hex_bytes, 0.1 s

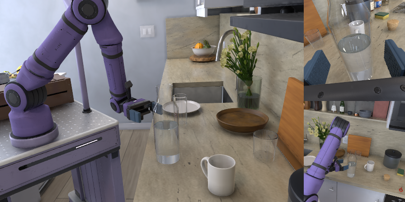R -32 346 905, 64 1 -77, -77 0 -64, 94. Camera 511, -2 31 95, 100 6 0

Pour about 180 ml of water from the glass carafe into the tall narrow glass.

800800800800800800000
